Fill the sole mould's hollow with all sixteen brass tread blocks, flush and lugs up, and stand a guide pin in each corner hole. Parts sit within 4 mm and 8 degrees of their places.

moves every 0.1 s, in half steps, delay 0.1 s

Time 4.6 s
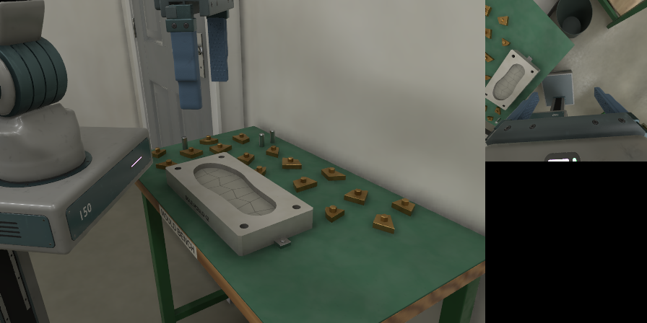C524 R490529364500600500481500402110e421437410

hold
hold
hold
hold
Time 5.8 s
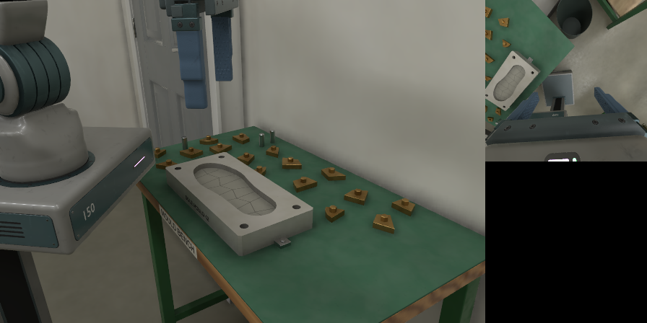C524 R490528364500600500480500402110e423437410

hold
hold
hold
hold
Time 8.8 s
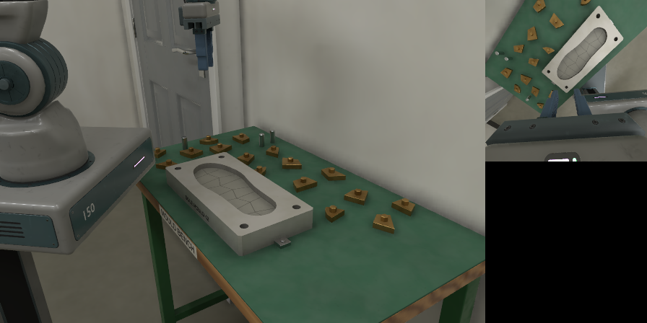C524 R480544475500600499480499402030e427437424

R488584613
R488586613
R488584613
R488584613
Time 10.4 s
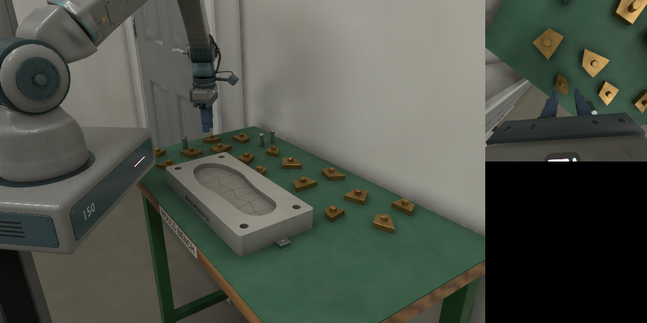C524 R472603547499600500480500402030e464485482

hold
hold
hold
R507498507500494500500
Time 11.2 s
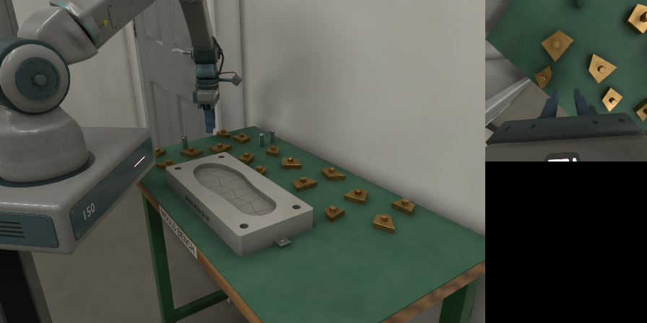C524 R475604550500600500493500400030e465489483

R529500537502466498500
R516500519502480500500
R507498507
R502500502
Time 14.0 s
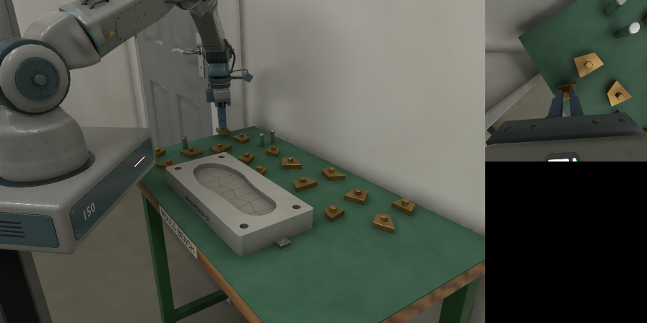C524 R483604557501600500515500401012e469496485

R518446381500490500500e518410411
R520472367498490500500e518424409
R522488363498490500500e516436413
R522498363498490502500
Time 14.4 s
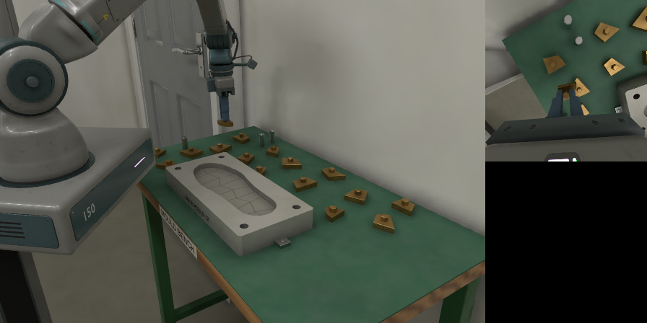C524 R486592535501600501522500402012e472478468

R522500363500488502500
R520500363500488500500
R520498363498488500500
R520498365498490500500
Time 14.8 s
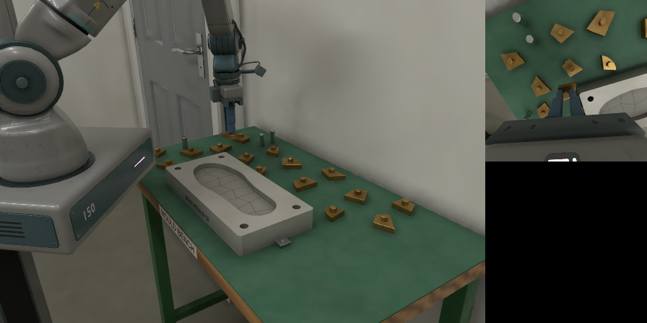C524 R490592507501600501529501404012e474468450

R522500363498490500500
R522500363500490500500e502476412
R522500365500490500500
R522500365500490500500
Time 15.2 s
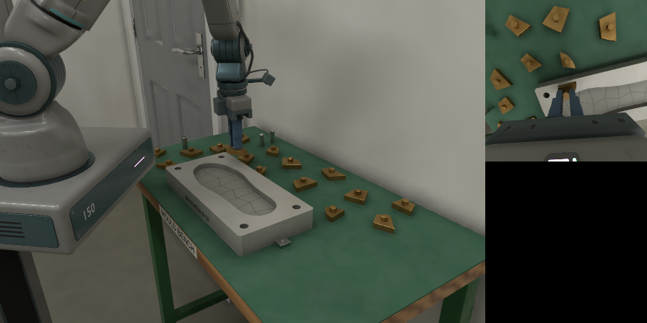C524 R494592479501600500536500407012e474461433

R520500365498488502500
R522498365498488500500
R522498365500490500500
R519500375500490500500
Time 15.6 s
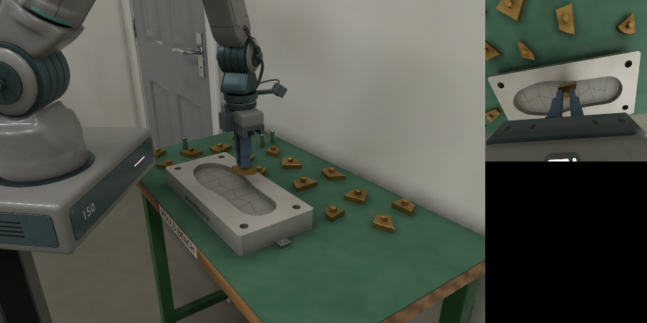C524 R499592451500600500544500410012e472457415

R518500387498492500500e487502421
R513506417498494500500e493506441
R509514447500496500500
R504520474
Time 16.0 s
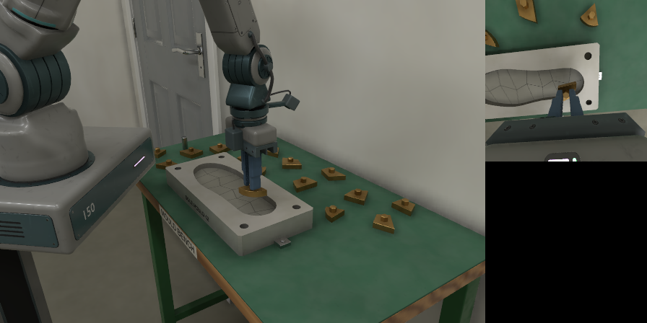C524 R502593428500600500549500413012e469457399

R503522490
R500516498
R500508500
hold
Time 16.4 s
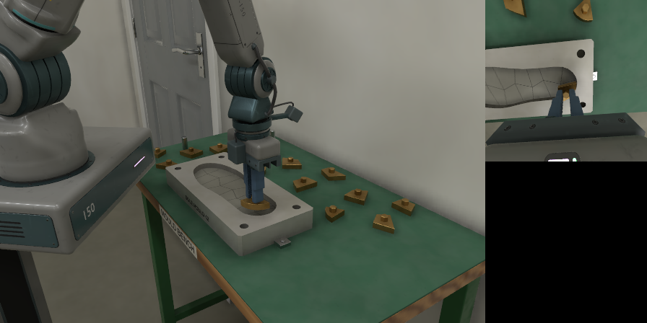C524 R503597425500600500550500413012e472460398

hold
R500500500
R498504500
R498508500
R498510500
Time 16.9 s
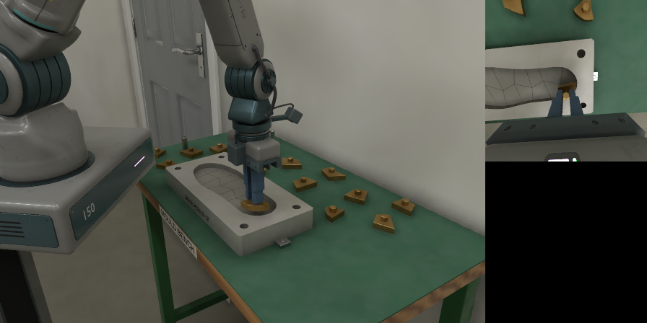C524 R503597425500600500550500413012e472460398

R500510498
R498510498
R498510496
R499510494
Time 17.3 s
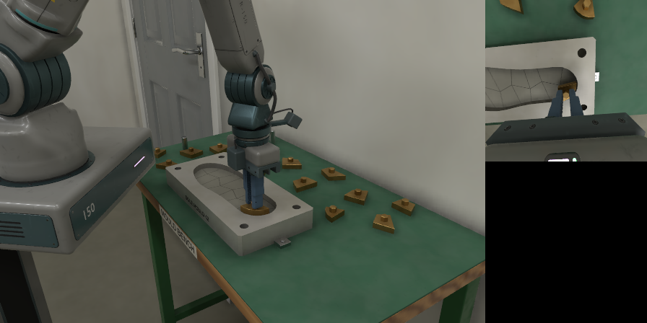C524 R502600424500600500550500413012e474462399

R501508492
R501506494
R498506496
hold
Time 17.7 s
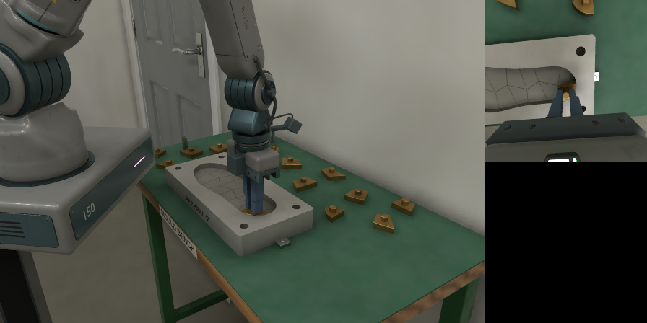C524 R502602423500600501550500413012e475463399

hold
R500500500
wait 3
R500500500500500500510
R500500500500500500509
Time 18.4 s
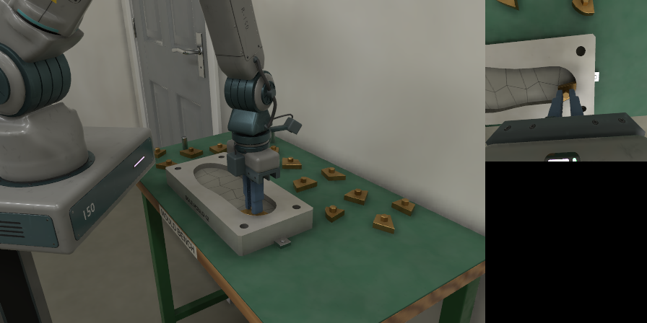C524 R502602423500600500550500413012e475463400

hold
hold
hold
R500488500
R502474500500502500500
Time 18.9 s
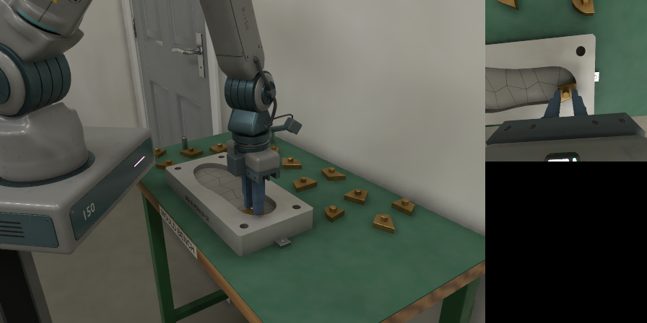C524 R502602423500600500550500413021e475463400

R512468503500514498500
R526472506500530500509
R543484512500550500500
R559494515500568500500
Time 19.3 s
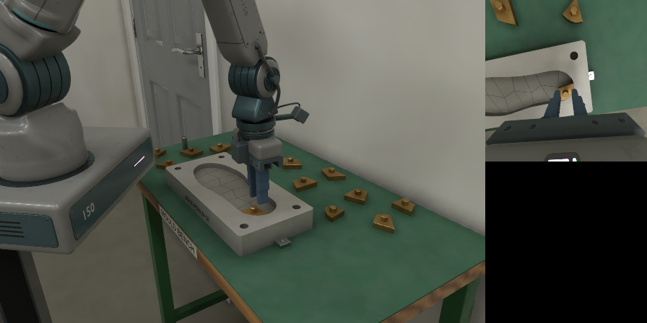C524 R506596424501600500537500407030e472460399

R567500518500580500500
R571500518500584500500
R571500518500584500500
R571500518500582500500e528524526
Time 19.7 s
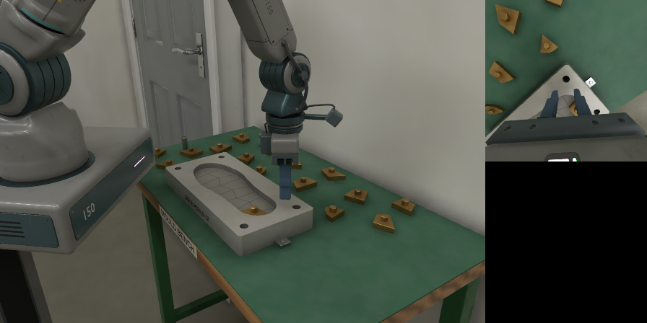C524 R520596428501600500481500402030e476463404

R571500518500582500500
R569500516500582500500
R565500516500578500500
R557502513500570500500
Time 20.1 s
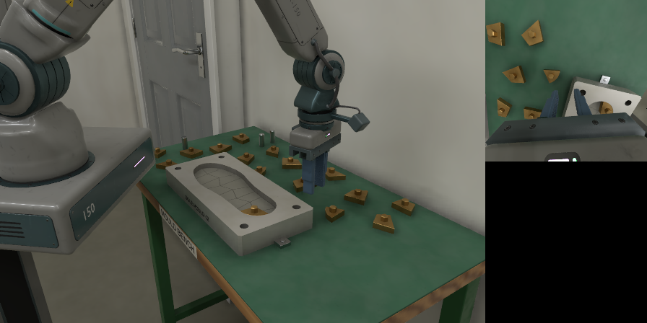C524 R534596431500600499429499429030e482468410

R543512510500552498500
R530524507500534498500
R516534503500518500500
R508538499500508500500
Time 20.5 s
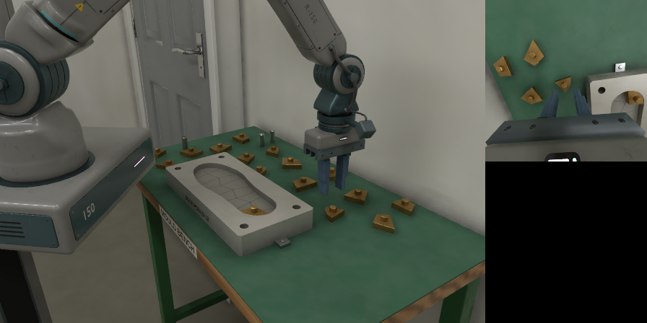C524 R542599433500600499410500457030e487473416

R500530500
R500516500
hold
hold
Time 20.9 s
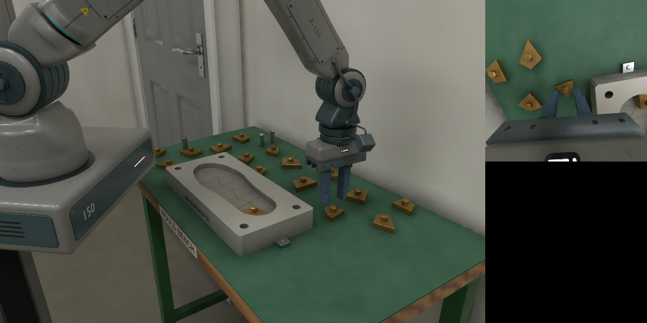C524 R543604433500600499409500459030e490477417

R500500500
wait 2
R500506500
R500514500
R500520498
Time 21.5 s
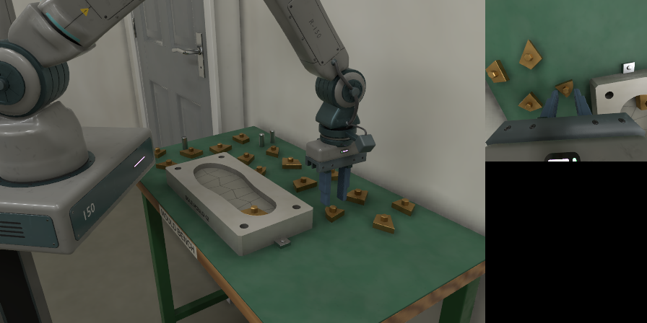C524 R543605433500600499409500458030e490477417

R500522498
R500520500
R500514500
R500506500
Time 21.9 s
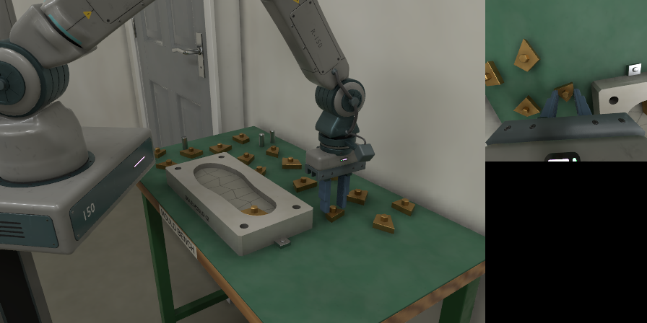C524 R543609433500600499409500458030e492480418

hold
R500500500500502498470
hold
R500500500500500500500
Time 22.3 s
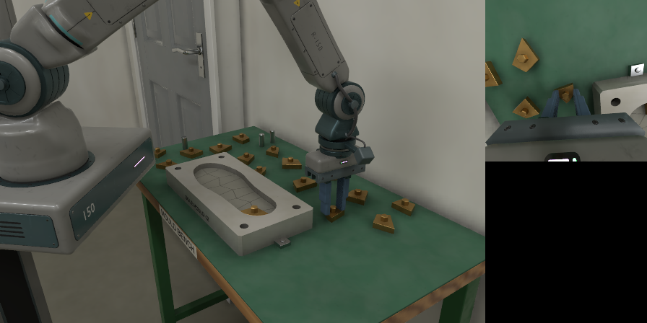C524 R543610433500600499409500459013e492481418

hold
hold
hold
R498486500500494500500
R494470499500486500500
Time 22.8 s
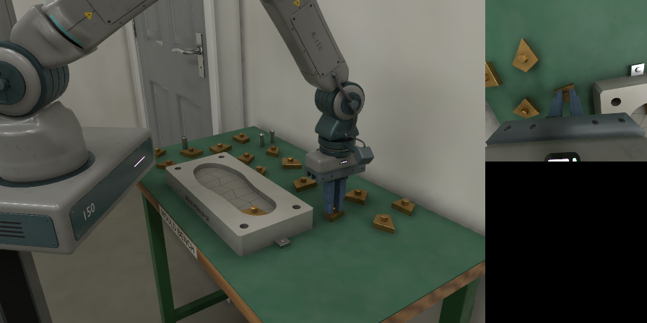C524 R543610433500600499409500459012e492481418

R484442499500466500500e472458474
R474422498500444500500
R468424497500428500500
R464446497500420500500
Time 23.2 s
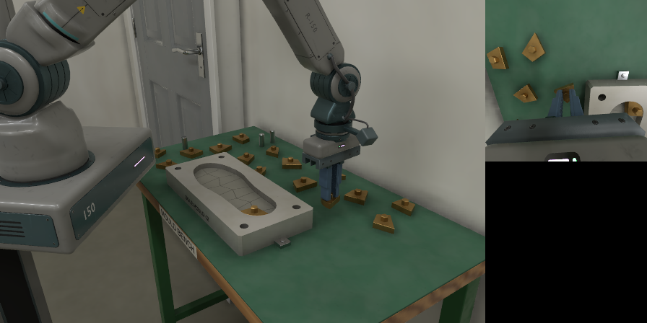C524 R540599433501600499421500439012e487473414

R462472497500418502500
R462488495500416502500
R462498495502416500500
R462500497502416500500e489496461
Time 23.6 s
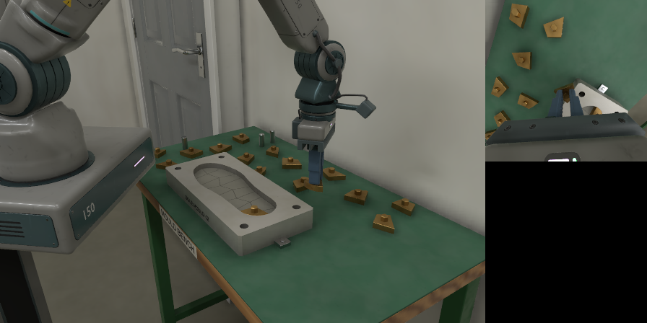C524 R532592432500600499468500405012e481466407

R462500497500416500500e489498461
R462500495500416500500
R464500495500418500500
R464498493500418500500
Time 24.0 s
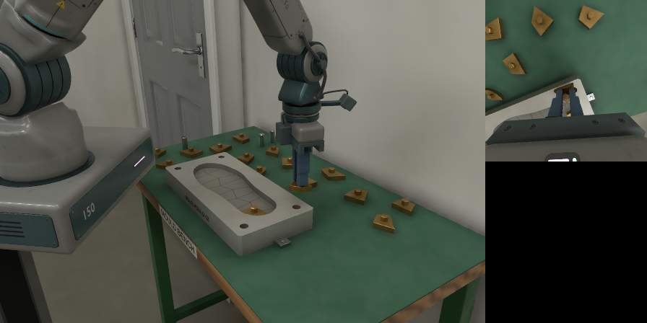C524 R524592431500600500528500404012e478466399

R462498493500416500500
R462498493500416500500
R462500495500416500500
R464500495498418500500e489502467
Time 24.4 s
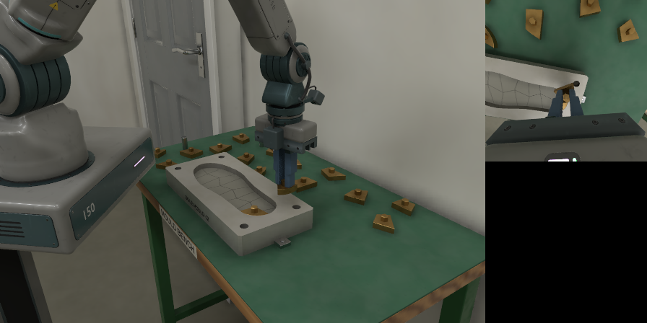C524 R517592430500600500577500436012e476465393

R466500493498424500500
R470500493500434500500
R478508496500452500500
R486518497500470500500
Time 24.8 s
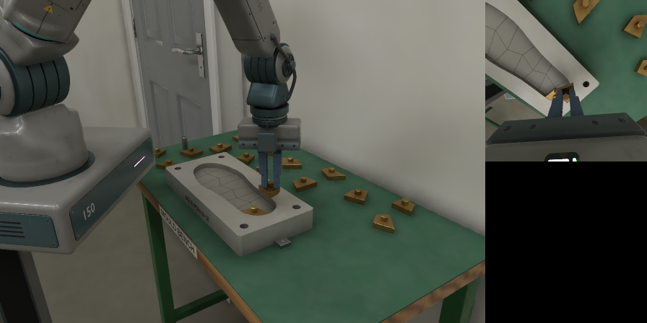C524 R510592429500600500599500486012e473465387

R494524497500484502500
R498526498
R500520500
R500510502500500498500
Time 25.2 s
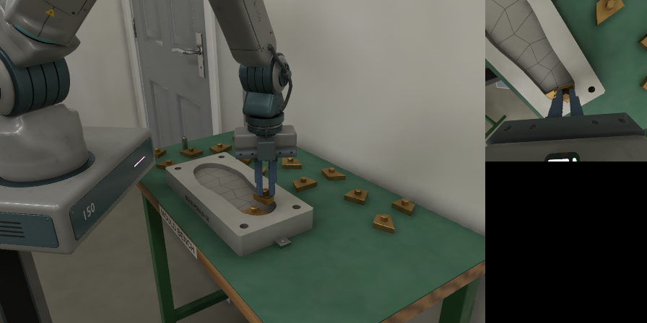C524 R508597428499600500600501501012e476468386

R500502500
hold
hold
hold
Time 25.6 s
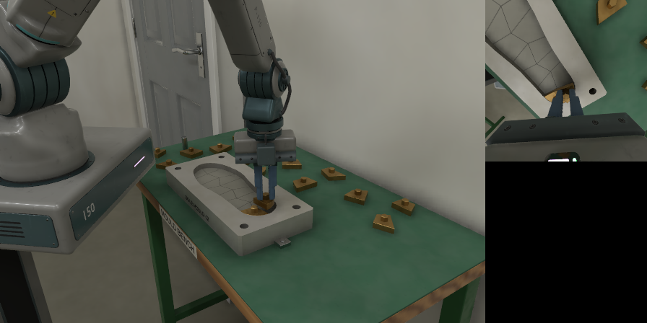C524 R508598428500600500600500501012e477469387

R500500500
R500504500
R500508500
R500510500
R500510500
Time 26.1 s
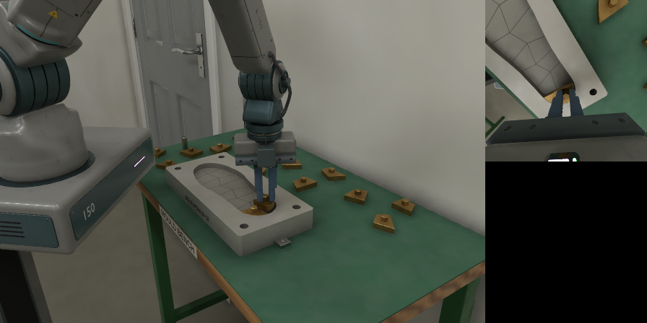C524 R508599428500600500600500501012e477469387

R502510496
R503508494
R505508492
R505506494
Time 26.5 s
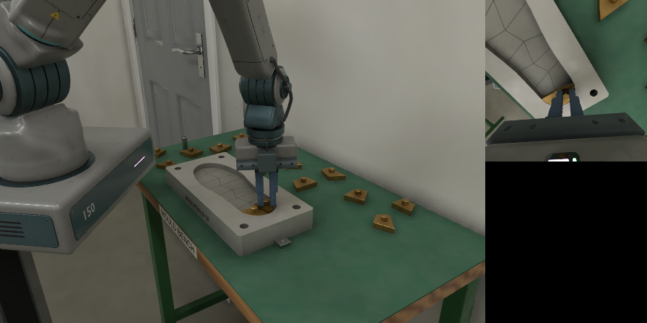C524 R509601427500600500600500501012e479470387

R502506496
R500504498
hold
hold
R500502498500500500510
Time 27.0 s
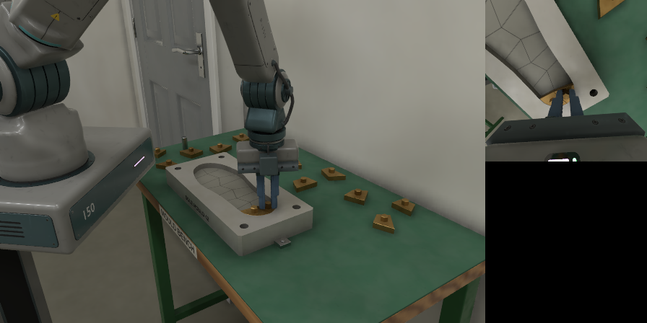C524 R509602427500600500600500501012e479471387

R500502498500500500509
hold
hold
R500494500
R500482502
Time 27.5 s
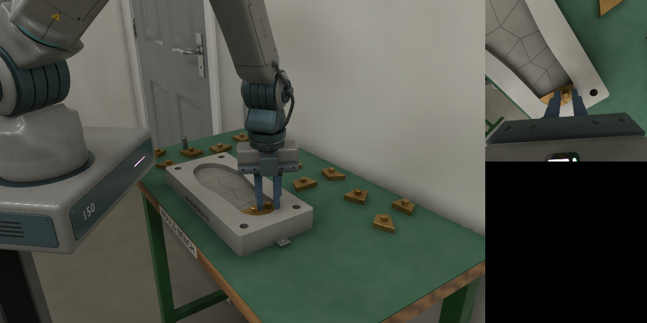C524 R509603427500600500600500501021e479472387

R500468504
R499456512
R498458528500500500509
R493472562500498500500
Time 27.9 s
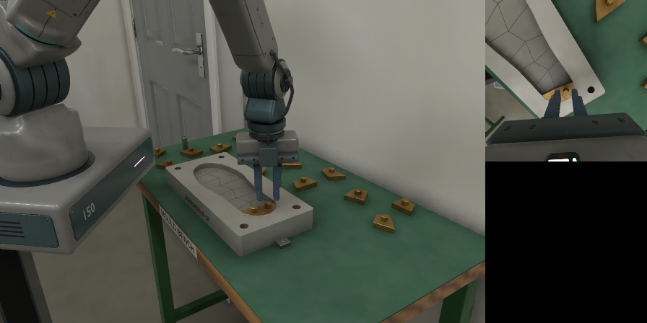C524 R509597428500600500600500501021e476468386

R490490593e524502550
R488498615500496500500e534510567
R487500625e537514578
R485500631500496500500e535518585
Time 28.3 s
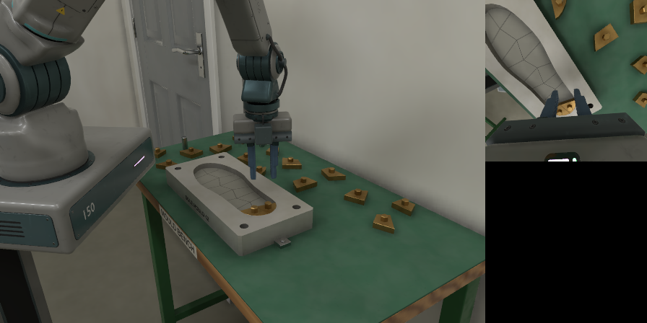C524 R508593444500600500600500502030e479467396

R485500631
R485500629500496500500
R485500629
R487500631502496500500
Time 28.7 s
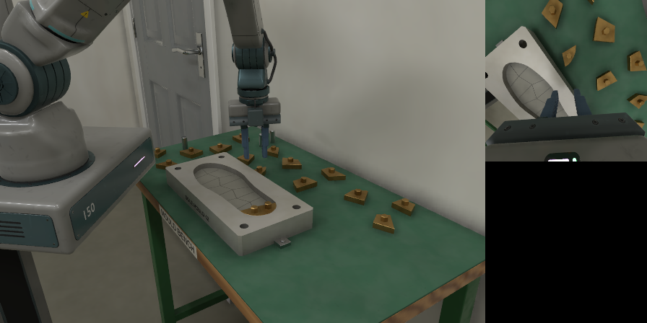C524 R505593472500600499600500505030e485471414

R487500629e519536584
R487498629500496500500e515540586
R485498629e508542589
R485500631500496500500e502542591
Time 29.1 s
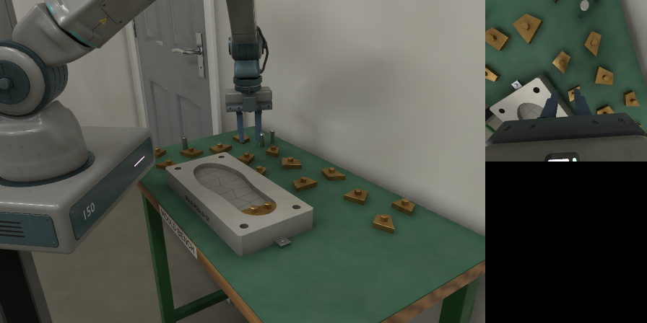C524 R502594498500600499600500507030e489478433

R487500629e498546592
R487500627502496500500e492548592
R485500625e486552591
R486504615e482554587
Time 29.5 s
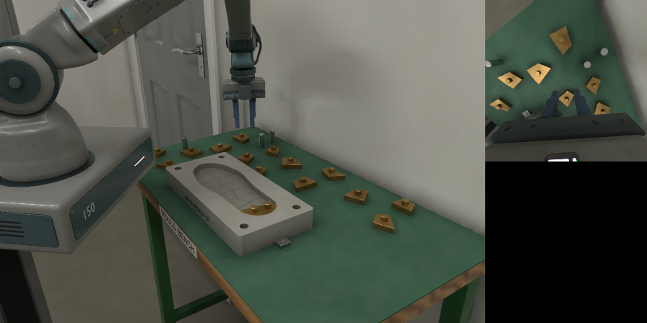C524 R499593525500600499600500509030e489488452

R490512597500498498500e481554577
R494530570
R496542542
R500544518502498500500
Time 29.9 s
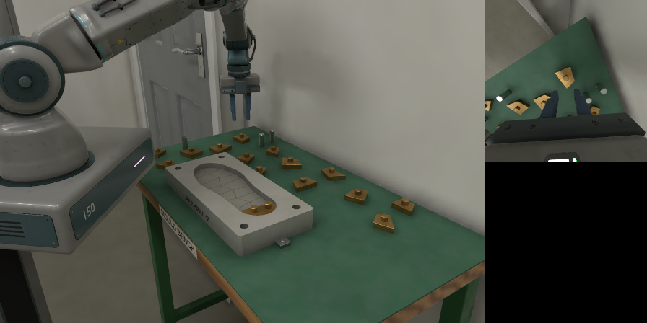C524 R497596546500600499599500511030e485499468

R501536506
R500524500
R500512500
hold
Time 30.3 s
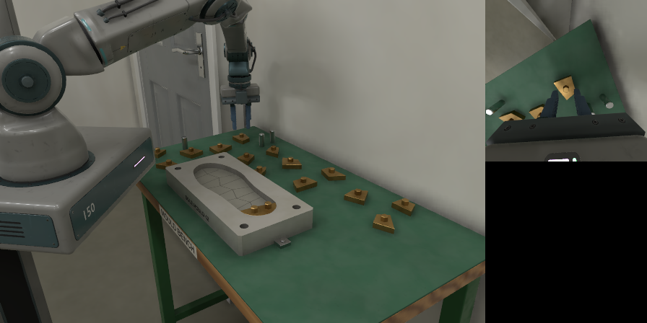C524 R497604549500600500599500512030e485505471

hold
hold
R500506500
R500516500500498500500
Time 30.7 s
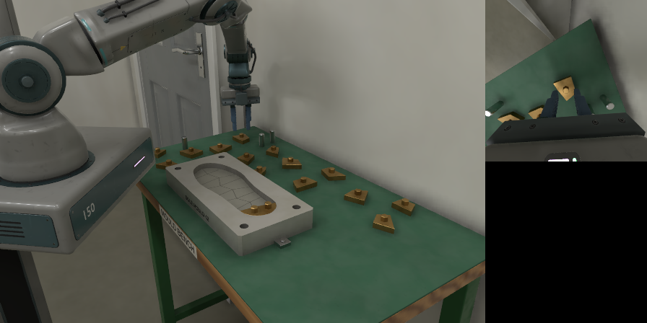C524 R497605549500600500599500512030e485505471

R500522500
R500524500500498500500
R500518500
R500512500
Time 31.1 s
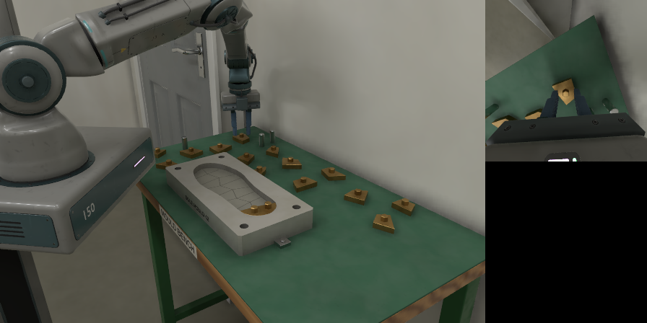C524 R497609549500600500599500513030e486508472

hold
hold
R500500498500500500470
hold
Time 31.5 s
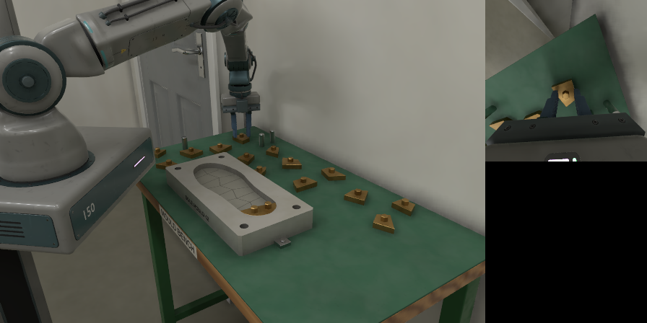C524 R497610549500600500599500513027e486509473

hold
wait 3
R501488494500506500500
R501470484500514500500
R503438460500534500500
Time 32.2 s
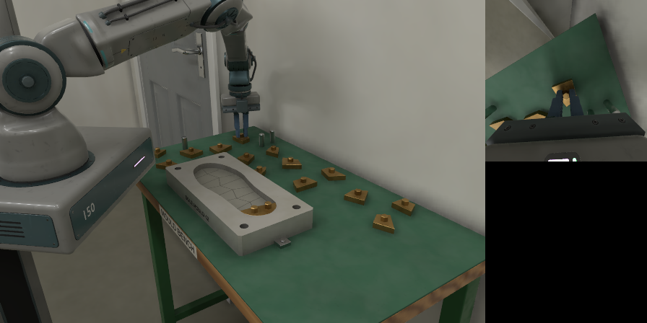C524 R497610548500600500599500512012e486508472

R504414434500554500500
R505412414500570500500e498398428
R504430404500578500500e494406425
R507458400500582502500e488420433
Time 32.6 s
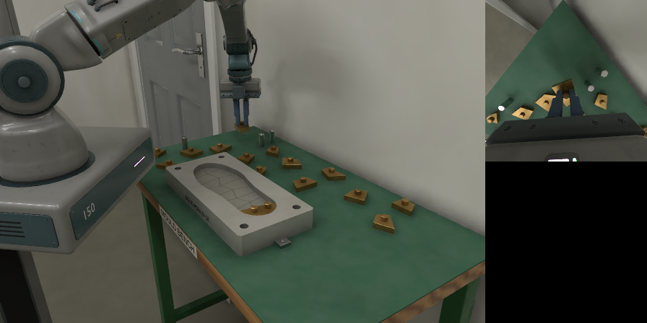C524 R498595536501600500597499478012e486491462

R507480400500584502500e483430442
R507494400500584502500e480442450
R506496402498584500500e478446454
R509498400498582500500e476450458
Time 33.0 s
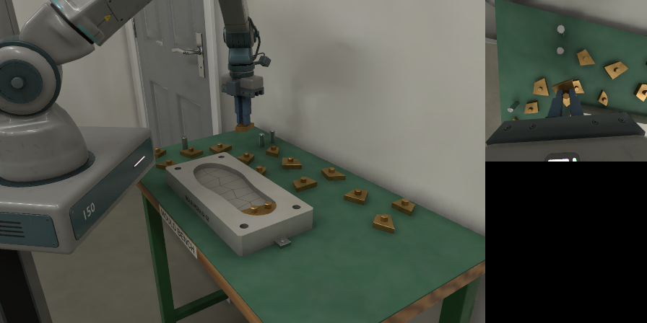C524 R499590516500600500568500427012e482476449

R509498400500582500500
R509498400500582502500
R509498400500582502500
R509498400500582500500
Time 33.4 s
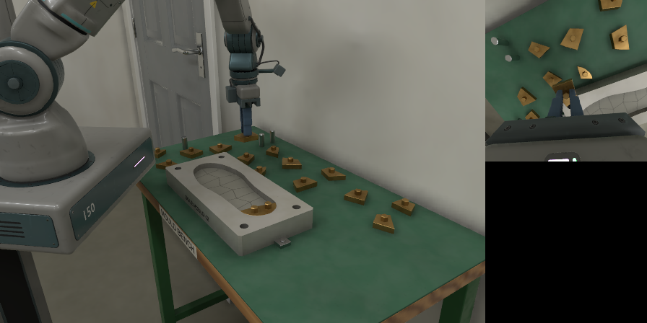C524 R501590495500600500516500401012e477466441

R509498400500582500500
R509498400498582500500
R511500401498582500500
R509500400500582500500
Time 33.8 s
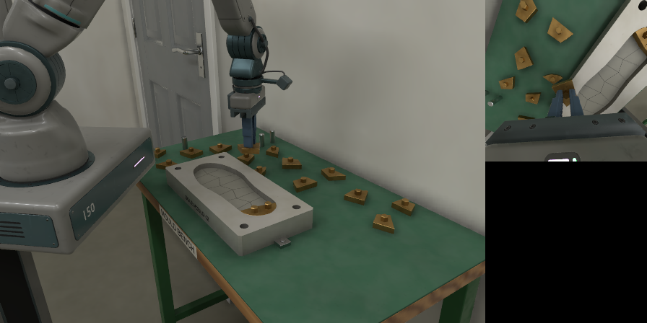C524 R503589475500600500458500409012e471459434

R509498400500582500500e487482465
R509498398500582500500
R509498400498580502500
R506498408498574502500
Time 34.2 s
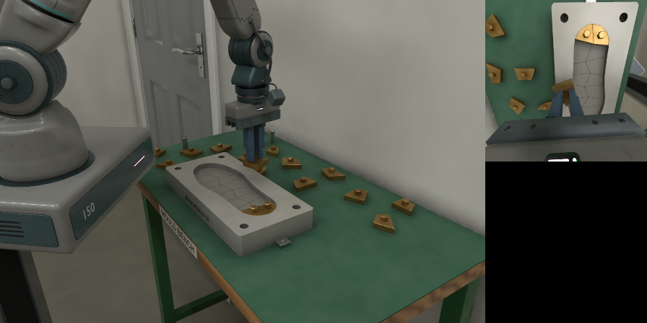C524 R504590454501600500414501449012e468455428

R505502422500564500500
R505512442500548498500
R503524462498530500500
R502534482498514500500
